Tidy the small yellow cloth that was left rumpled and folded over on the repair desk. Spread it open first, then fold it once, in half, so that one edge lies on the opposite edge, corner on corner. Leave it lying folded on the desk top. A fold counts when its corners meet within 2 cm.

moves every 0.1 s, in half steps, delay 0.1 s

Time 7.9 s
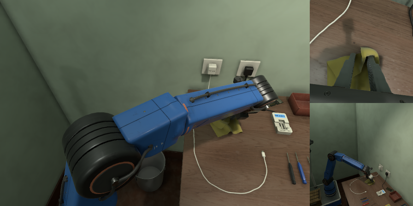C546 R577670390498591542600501504028

hold
hold
hold
R498496499500500500495
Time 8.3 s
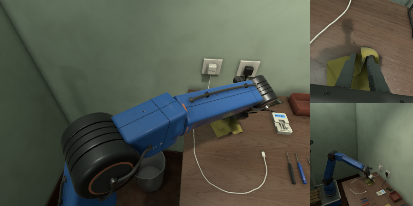C546 R578670390498591542600500504018

hold
R498496499500500500494
hold
hold
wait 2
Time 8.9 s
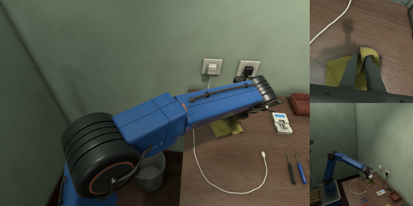C546 R578670390498591542600500504018

hold
hold
R497494498500500500494
R497494498500500500494
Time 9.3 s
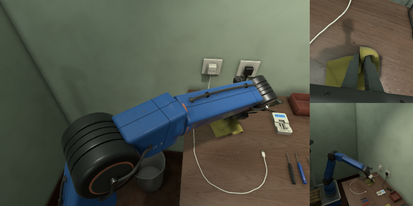C546 R577670390498591542600500504003

R498494499500500500495
hold
hold
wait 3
R492478493495500504500
